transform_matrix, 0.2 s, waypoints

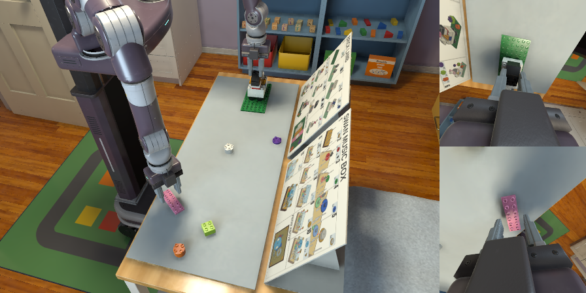R 301 -410 57, 1 0 -100, -62 -79 0, 46. L 448 130 155, 0 1 -100, -100 -3 0, 28. Base. Camera 674 -967 873, -24 67 -70, 96 28 -6
right matrix: 0.785 -0.619 0.008 0.301 -0.619 -0.785 -0.001 -0.410 0.007 -0.004 -1.000 0.057; gripper: 0.046
left matrix: 0.032 -0.999 -0.001 0.448 -0.999 -0.032 0.007 0.130 -0.007 0.001 -1.000 0.155; gripper: 0.028
base: 0.000 0.000 0.000

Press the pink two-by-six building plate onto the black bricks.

right matrix: 0.785 -0.619 0.006 0.301 -0.619 -0.785 -0.002 -0.409 0.006 -0.002 -1.000 0.057
left matrix: 0.030 -1.000 -0.006 0.447 -1.000 -0.030 0.004 0.130 -0.004 0.006 -1.000 0.139; gripper: 0.000
